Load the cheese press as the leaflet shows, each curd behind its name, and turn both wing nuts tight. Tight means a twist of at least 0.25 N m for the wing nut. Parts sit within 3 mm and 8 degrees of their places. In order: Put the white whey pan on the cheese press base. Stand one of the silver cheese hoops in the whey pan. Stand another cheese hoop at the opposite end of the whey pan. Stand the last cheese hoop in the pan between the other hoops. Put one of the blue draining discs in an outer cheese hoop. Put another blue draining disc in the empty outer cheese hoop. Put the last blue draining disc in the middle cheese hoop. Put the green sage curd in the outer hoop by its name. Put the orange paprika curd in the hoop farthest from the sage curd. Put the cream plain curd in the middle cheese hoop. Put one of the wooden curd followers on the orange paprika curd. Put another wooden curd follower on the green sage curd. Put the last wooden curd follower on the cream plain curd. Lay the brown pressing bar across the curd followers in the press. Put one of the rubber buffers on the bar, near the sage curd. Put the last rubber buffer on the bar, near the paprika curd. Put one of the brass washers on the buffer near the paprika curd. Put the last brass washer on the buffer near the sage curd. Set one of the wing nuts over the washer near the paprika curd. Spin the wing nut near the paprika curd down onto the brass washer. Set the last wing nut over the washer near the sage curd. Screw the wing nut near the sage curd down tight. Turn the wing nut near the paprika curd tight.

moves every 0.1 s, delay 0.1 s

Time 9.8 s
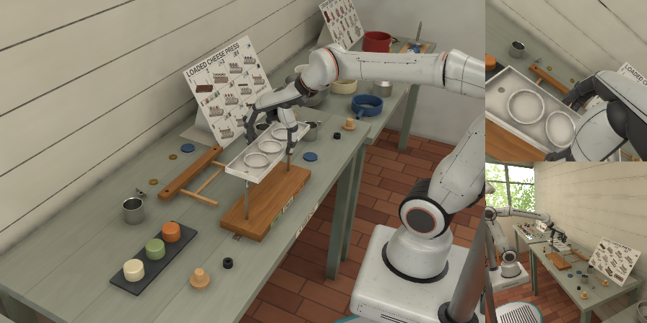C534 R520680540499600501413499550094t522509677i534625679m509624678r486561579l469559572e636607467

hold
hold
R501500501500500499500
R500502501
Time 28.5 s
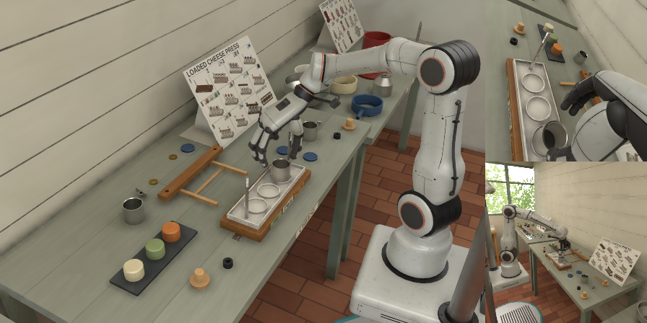C534 R528704557500600499406500466076t522518677i533615678m509615678r486557594l469555584e609604491

R450499482500505500500
R449500481500505501500
R449500482501505502500
R450500482501505502500
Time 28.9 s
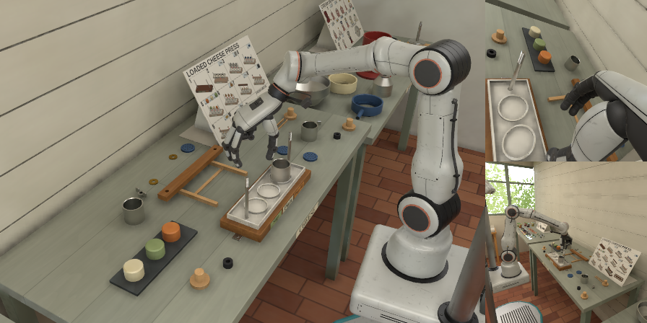C534 R506699549502600499403501474076t522518677i533615678m509615678r486557594l469555584e604604493

R450500481500505502500
R450500482500505502500
R450501482501505502500
R449502482501506502500
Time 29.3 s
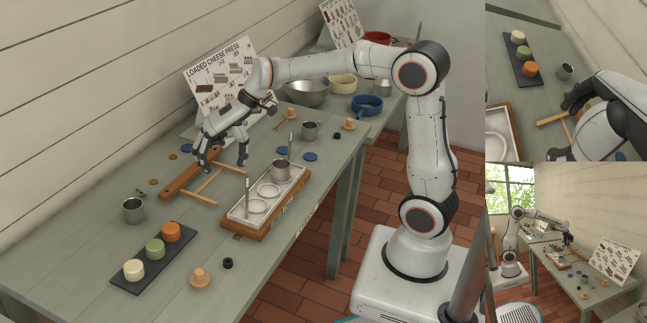C534 R484700542502600499402502481076t522518677i533615678m509615678r486557594l469555584e595606496

R450503482501505502500
R451505482501505502500
R451508482500505502500
R451510482500505502500
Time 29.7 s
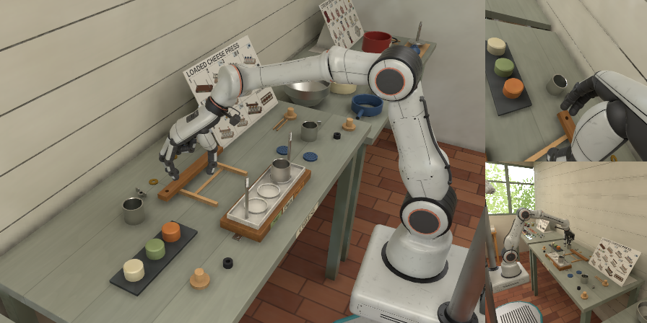C534 R462701534502600500401502489076t522518677i533615678m509615678r486557594l469555584e583611498

R451512483501505502500
R451513482501505502500
R453512484501505503500
R455511484501505503500
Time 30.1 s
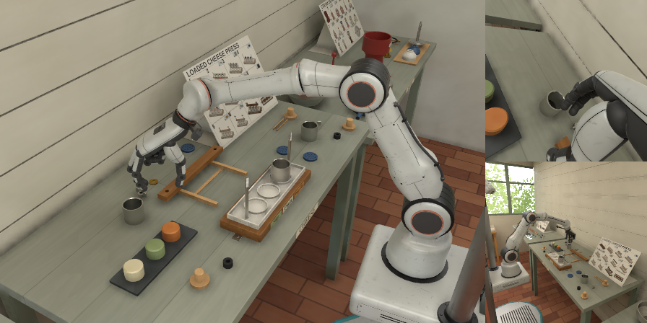C534 R440706526502600499400502496076t522518677i533615678m509615678r486557594l469555584e567619499

R462510486500504502500
R471508490500503502500
R484504496
R495501499
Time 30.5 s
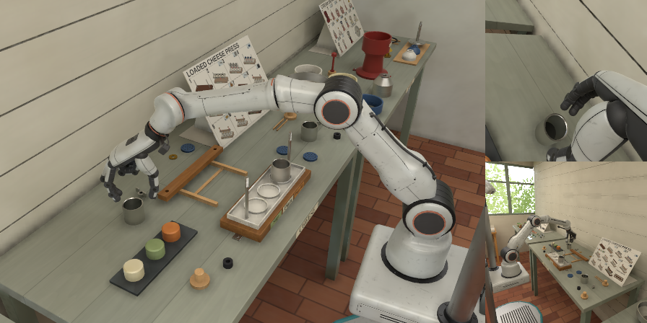C534 R423711521502600499400502502076t522518677i533615678m509615678r486557594l469555584e555629498

hold
hold
hold
hold
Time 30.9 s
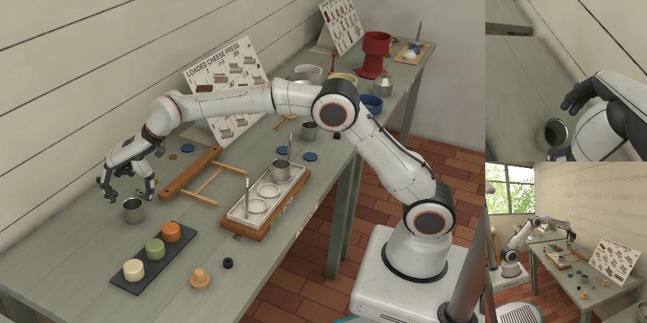C534 R422711520500600500400500503076t522518677i533615678m509615678r486557594l469555584e554629498

hold
R501499501
hold
R502499501
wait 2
R502508501
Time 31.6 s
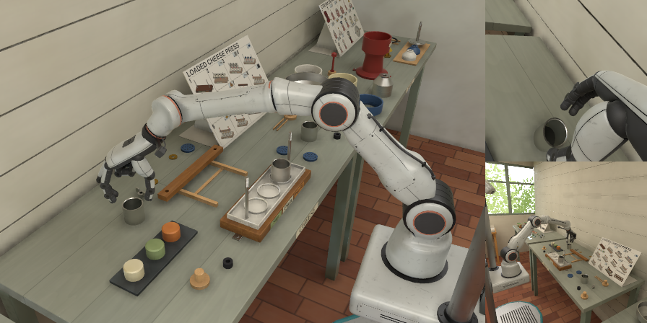C534 R422711520500600500400500503076t522518677i533615678m509615678r486557594l469555584e554629498

R502517501
R502522500
R501520500
R502515500
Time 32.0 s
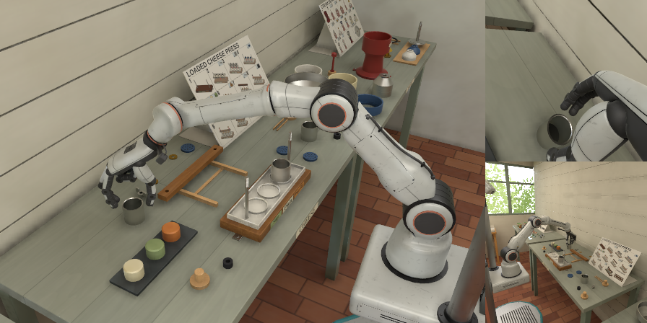C534 R422717521500600500400500503076t522518677i533615678m509615678r486557594l469555584e553630498

R502511500
hold
hold
R501499500
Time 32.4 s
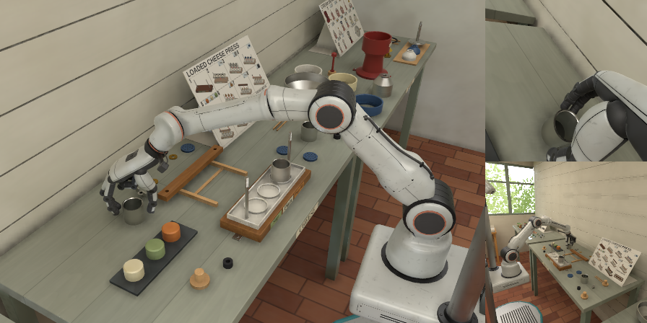C534 R422723521500600500400500503076t522518677i533615678m509615678r486557594l469555584e552631499

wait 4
R501498500
hold
hold
hold
Rt500505500i500495500m500495500
hold
Rt500505500i500495500m500495500
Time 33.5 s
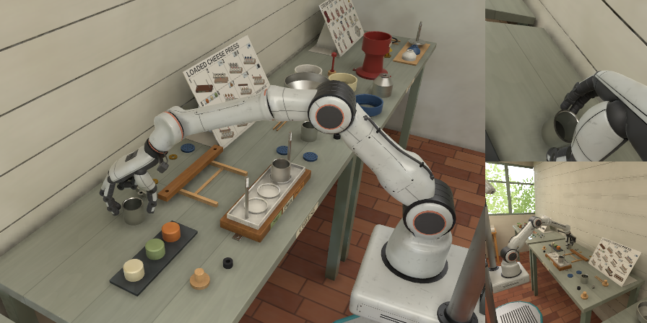C534 R422722520500600500400500503074t522519677i533614678m509614678r486557594l469555584e552631499

Rt500504500i500495500m500495500
Rt499504500i500495500m500495500
Rt499504500i500495500m500495500
Rt500504500i500495500m500495500
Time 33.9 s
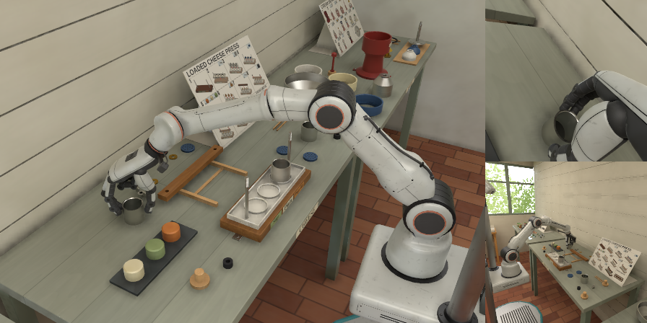C534 R422722520500600500400500503062t522524677i533607678m509608678r486557594l469555584e552631499

Rt500504500i500495500m500495500
Rt500499500i500499500m500495500
Rt500504499i500498499m500499499
Rt501515497i499494498m500495498r500500497l501501497
Rt502525495i499489498m500492497r500500496l501501496
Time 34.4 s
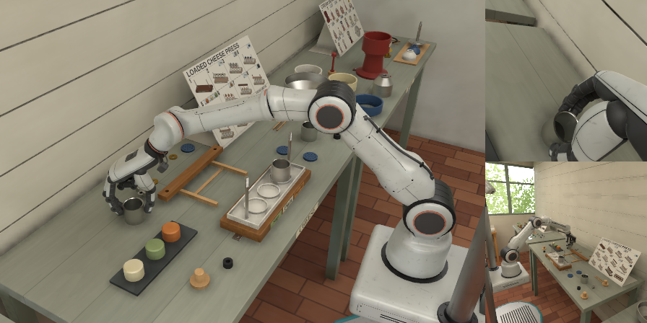C534 R422722520500600500400500503055t521526677i533602678m509602678r486557594l469555584e552631499

Rt502525495i499488498m499489497r500500496
Ri499487498r500500496l501501496
Rt502524495m500488497r500500496
Rr500501496l501501497
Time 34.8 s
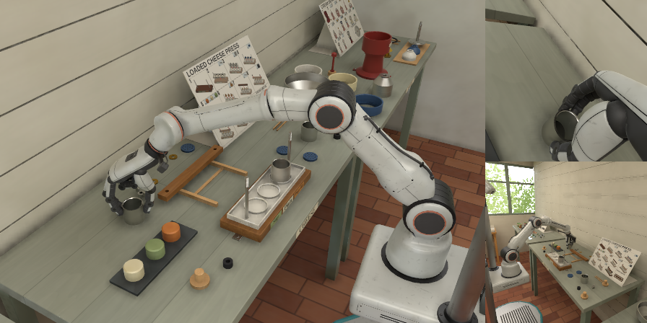C534 R422723520500600500400500503051t521529676i534602678m509602677r486557589l470556580e552631499

Rm500489497r500501496l500501497
R503493500
R505482500r500501496l500501497
R514471501500501500500
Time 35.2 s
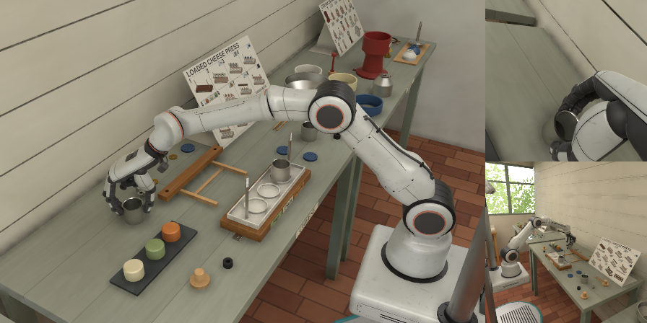C534 R422722520500600500400500503051t521529676i534602678m509601678r486558584l470558576e553631498

R528468502500503500500r499501497l500501498
R539468502500504500500
R544469501500504499500r499502498l500501499
R545473501500504499500
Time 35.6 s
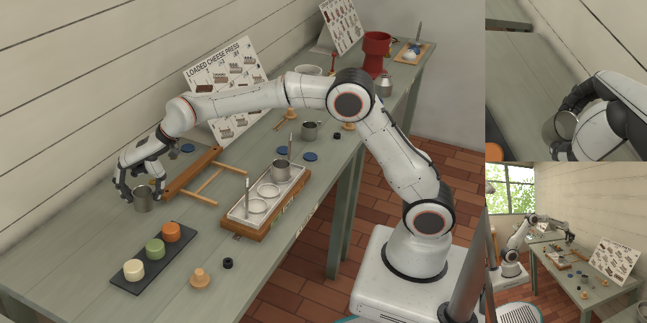C534 R433710521499600500400499506051t521529676i534601678m509601678r486559581l469559573e564621496

R547477502500503498500
R549482502500503498500
R551487503500504498500
R552493502500504498500
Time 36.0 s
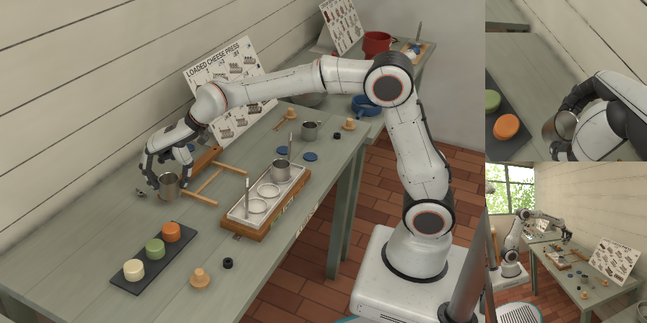C534 R452700521499600500401499512051t521529676i534601678m509601678r485561580l469560572e583610492

R552498502500504498500
R552502502500504498500
R552504502500504498500
R552507502500504498500
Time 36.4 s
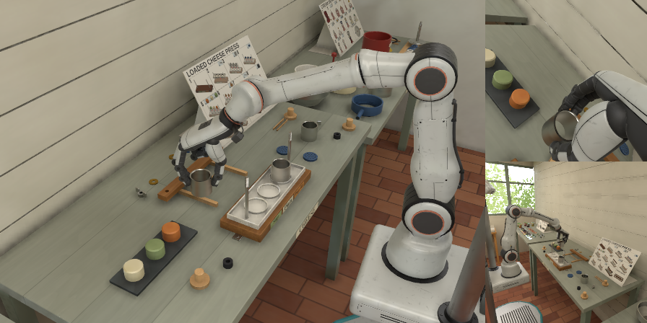C534 R472698522499600500402499518051t521529676i534601678m509601678r485561580l469560572e602604487

R551511502499504498500
R550515502499504498500
R547516502500504499500
R541515501500503499500
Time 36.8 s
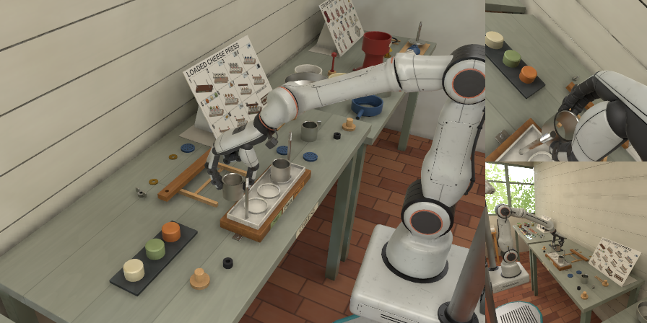C534 R496703523499600500403499525051t521529676i534601678m509601678r485561580l469560572e619603481

R531512501500502498500
R519508502
R509503501
R502500501
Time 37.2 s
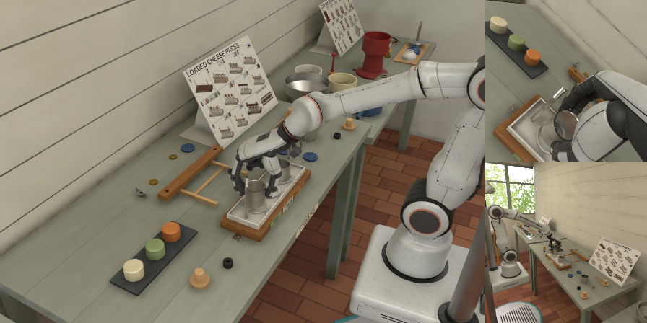C534 R510709523499600500404499528051t521529676i534601678m509601678r485561580l469560572e628604475

hold
hold
hold
hold
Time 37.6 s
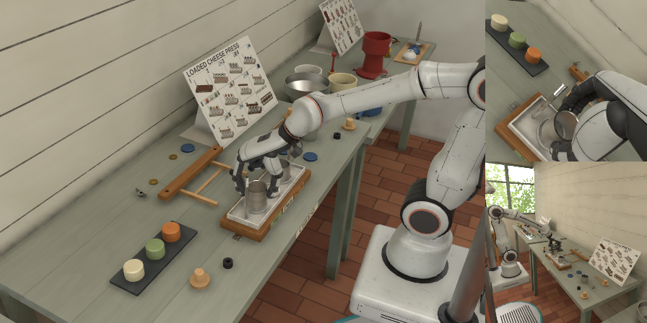C534 R510709523500600500404500528051t521529676i534601678m509601678r485561580l469560572e628604475

hold
R500500500
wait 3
R500500501
R500502501500500501500
R500504500
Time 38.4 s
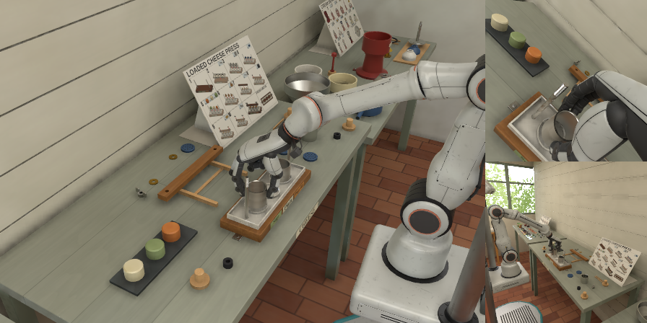C534 R510709523500600500404500528051t521529676i534601678m509601678r485561580l469560572e628604476

R501504500500501501500
R501504500
R500504500500500501500
R500505500
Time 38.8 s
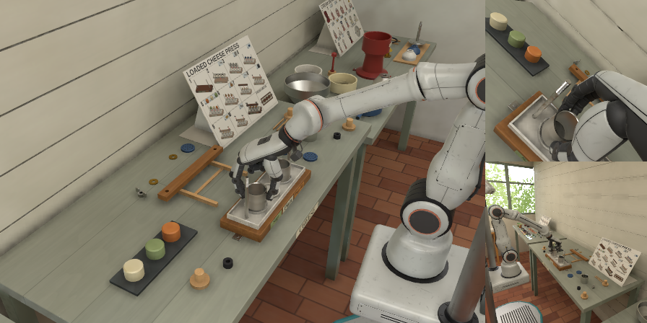C534 R510711523499600500404499529051t521529676i534601678m509601678r485561580l469560572e628604476

R501504500
R501504501
R500504501
R500503500
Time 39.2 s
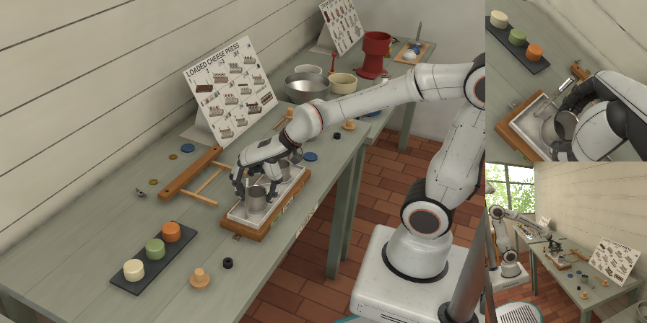C534 R510713523499600500404499528051t521529676i534601678m509601678r485561580l469560572e627604476

R501499500
hold
hold
hold
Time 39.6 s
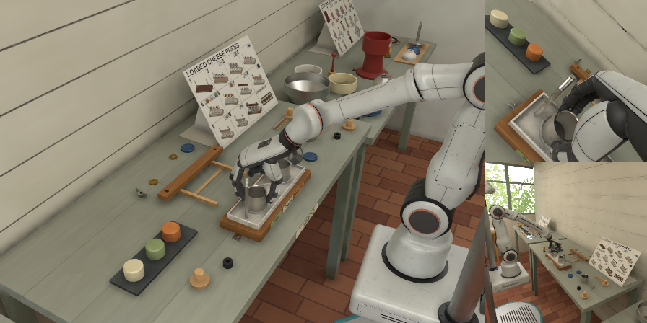C534 R510714523498600500404499529051t521529676i534601678m509601678r485561580l469560572e627604476

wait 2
R500500500t502522496m500490497
Rt501510499i499495499m500495499
Rt500499500i500501500m500501500
hold
Rt500499500i500502500m500502500
Rt500498500i500502500m500502500
Rt500497500i500504500m500504500
Rt500491500i500510500m500510500r500500504l501497504
Ri500510500m500510500r500498506l500498504
Rr501495507l500499506
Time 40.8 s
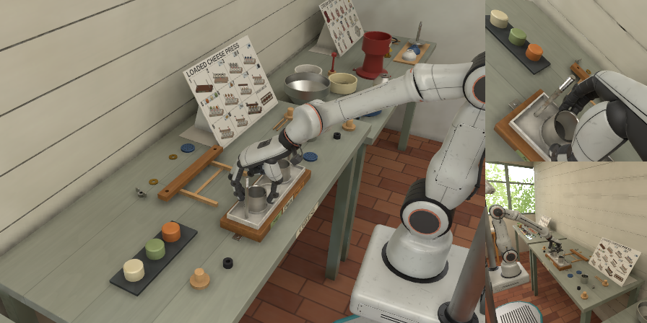C534 R510714523498600500404499529064t521523676i534608678m509608678r485560581l469559573e626604476

Rr500498508l501499503
Rr500499506l501500502
Rr500501505l501498505
R501490500r500500503l501498504
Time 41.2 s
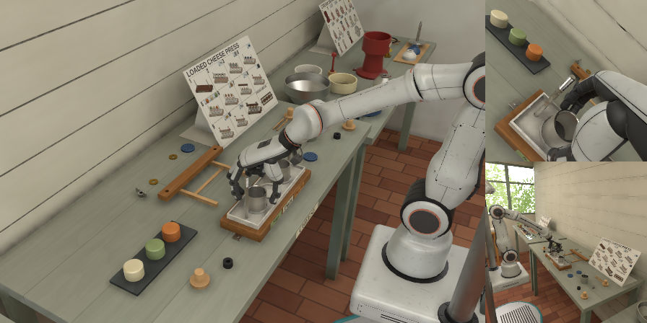C534 R510714523498600500404499529076t521517676i534615678m509615678r486557590l469557579e626604476

R500477500500501500500l501498504
R500468509500503500500i499500500l500500502
R502466520500505500500
R503476534499506500500
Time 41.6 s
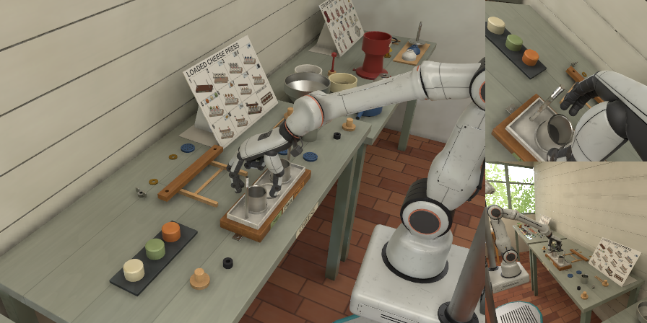C534 R510706524498600500405498531076t521517676i534615678m509615678r486557594l470555584e630604475

R503490546500507499500
R504499554500507499500
R504500555500508499500
R505500555501508499500
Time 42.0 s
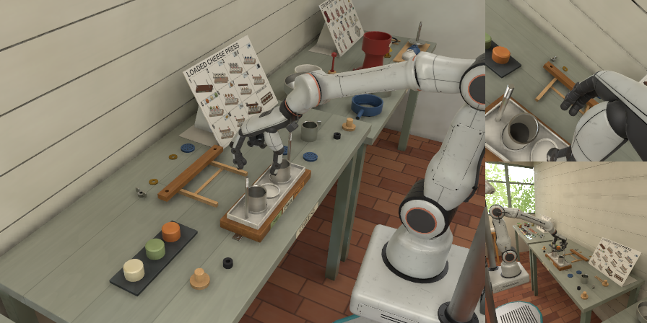C534 R511699542498600499408499540077t521517676i533615678m509615678r486557594l469555584e624604476

R505500555502508500500
R505500554502508500500
R505500555501508500500
R509501552501508500500
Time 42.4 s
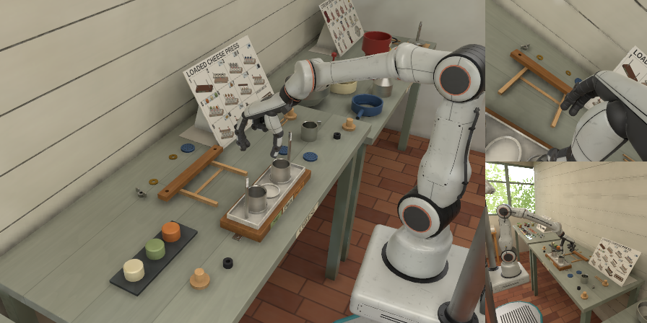C534 R513699566499600499414500550077t521517676i533615678m509615678r486557594l469555584e614603484

R516500551502508499500
R525500547502508499500
R532501543502508500500
R536505540501508500500
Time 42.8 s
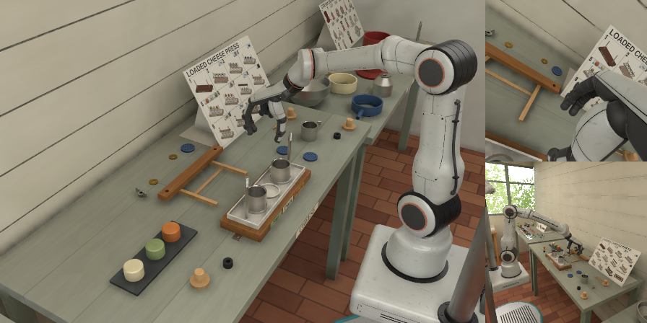C534 R520699588500600499420500560077t521517676i533615678m509615678r486557594l469555584e608604492

R537507540501508500500
R536510540501508499500
R536511539501508499500
R536511539501508499500
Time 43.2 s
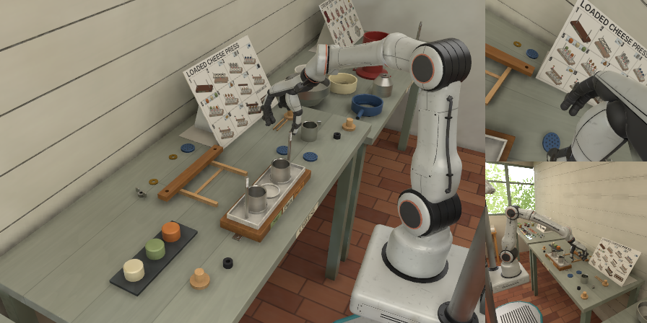C534 R535702605499600499427500569077t521517676i533615678m509615678r486557594l469555584e607605499

R536512539501508499500
R535511538502507499500
R534511537502507499500
R529508530501506499500
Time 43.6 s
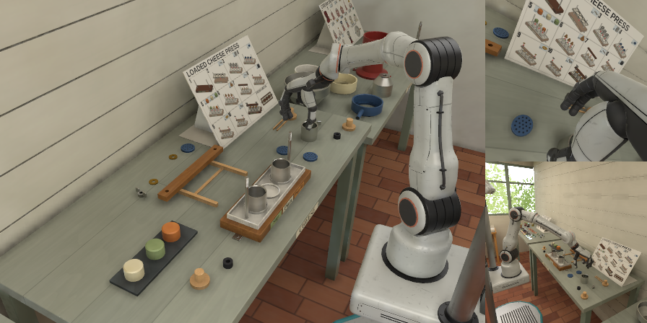C534 R551707622499600499435500576077t521517676i533615678m509615678r486557594l469555584e607607508

R522507523501505499500
R513504514
R505501504
R501499500501501500500
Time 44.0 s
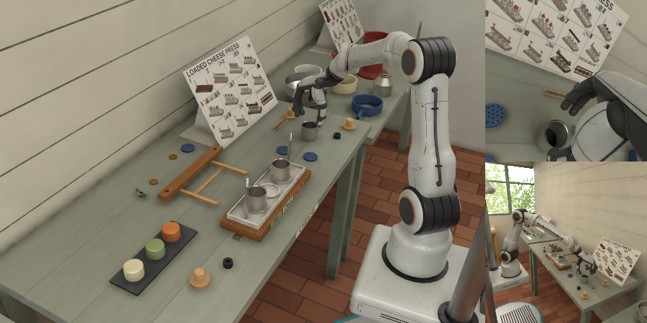C534 R561711632500600499441501581077t521517676i533615678m509615678r486557594l469555584e607610515

hold
hold
R501506498
R503515498
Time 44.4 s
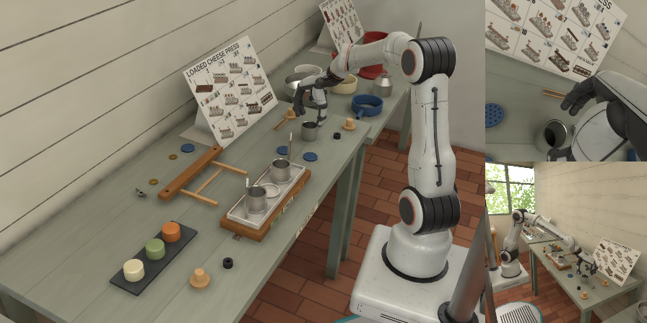C534 R561711633500600500442500581077t521517676i533615678m509615678r486557594l469555584e607609515

R503522498
R502522499
R500518499
R500513499
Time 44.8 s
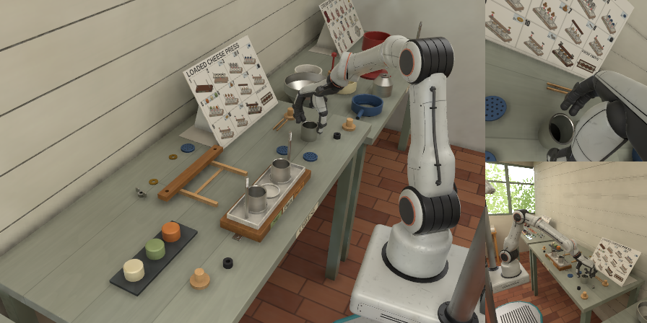C534 R562718632500600500441500581077t521517676i533615678m509615678r486557594l469555584e607611517

R500506499
hold
hold
hold
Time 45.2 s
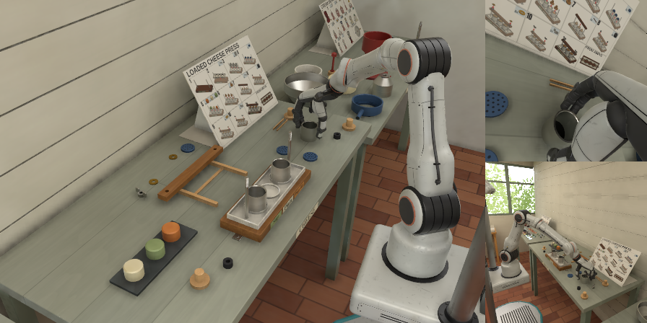C534 R562723632500600500441500581077t521517676i533615678m509615678r486557594l469555584e606611519

hold
R500499498
hold
R500498498
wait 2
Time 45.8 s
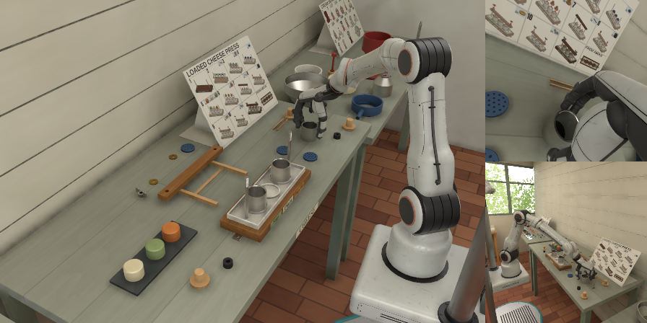C534 R562722632500600500441500581077t521517676i533615678m509615678r486557594l469555584e606611518

hold
Rt500504500i500496500m500496500
Rt500506500i500495500m500495500
Ri500495500m500495500
Rt500504500i500495500m500495500
Rt500504500i500495500m500495500
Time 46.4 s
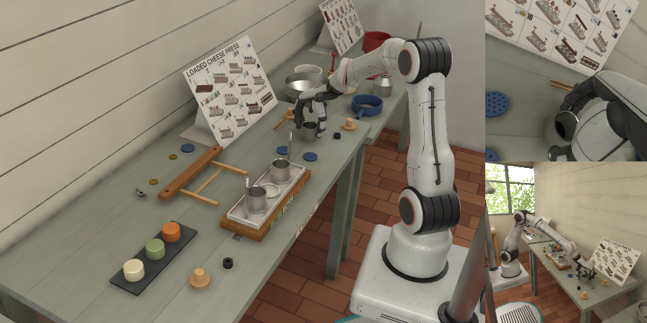C534 R562722632500600500441500581067t521522676i533610678m509610678r486557594l469555584e606611518

Ri500495500m500495500
Rt500504500i500495500m500495500
Rt500504500i500495500m500495500
Rt500504500i500495500m500495500
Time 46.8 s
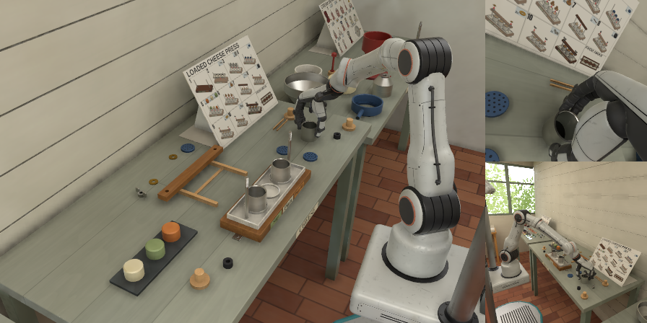C534 R562722632500600500441500581057t521526676i533604678m509604678r486557594l469555584e606611518

Rt500502500i500499500m500499500
Rt501512498i500496499m500496498r500501498l501500498
Rt502521496i499491498m500492497r500500496l501501496
Rt502525494i499489497m500489496r500500496
Rt502524495i499488497r500500496l501501496
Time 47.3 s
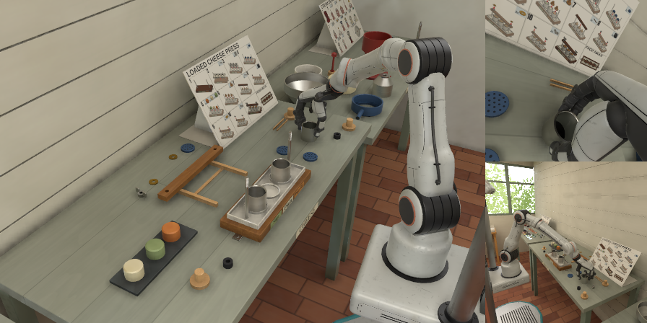C534 R562722632500600500441500581052t521529676i534602678m509602678r486557591l470556581e606611518

Rt502525495i499487497m500487496r500500496l501501497
R500499499r500501496l501501497
Rm499487497r500501496l500501497
R499496499
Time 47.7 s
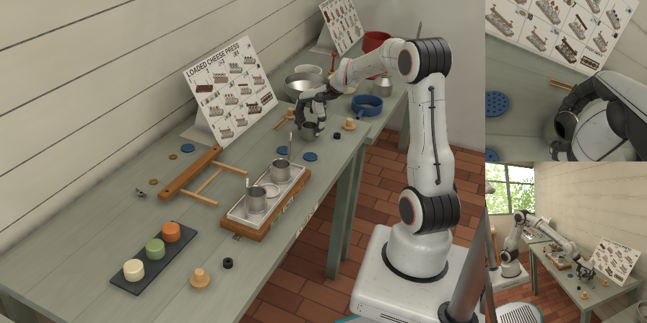C534 R562722632500600500441500581051t522529676i534601678m509602677r486558586l470557577e606611518

R498485497r500501496l500501497
R494475492500499500500
R485470482500498500500r499501497l500501497
R476472472500498500500
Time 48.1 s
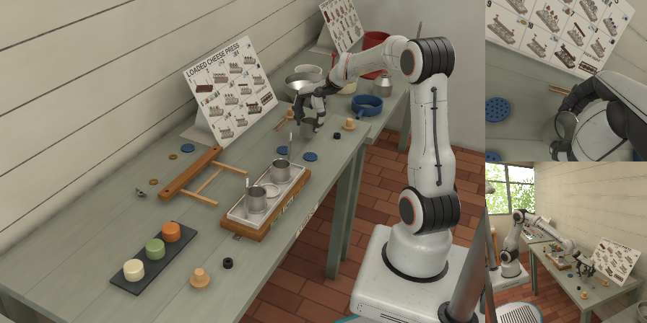C534 R559716630500600500441500581051t522529676i534601678m508601678r486559582l470559574e607610515

R471473467500497499500r499502498
R471474466500497499500
R471473467499497500500
R470473467499497501500
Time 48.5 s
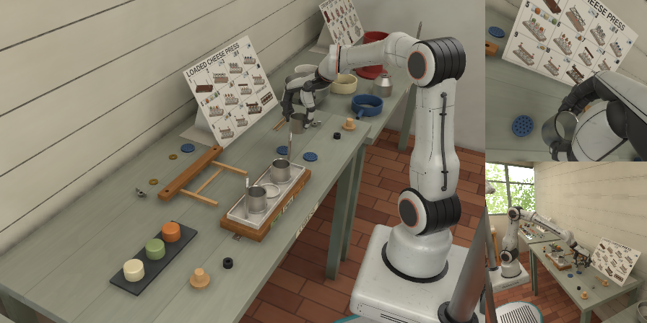C534 R547704616501600501438500578051t522529676i534601678m508601678r485560580l469559572e607606503

R470474467499496500500
R470476466499496500500
R468480464499497500500
R468486463499497500500
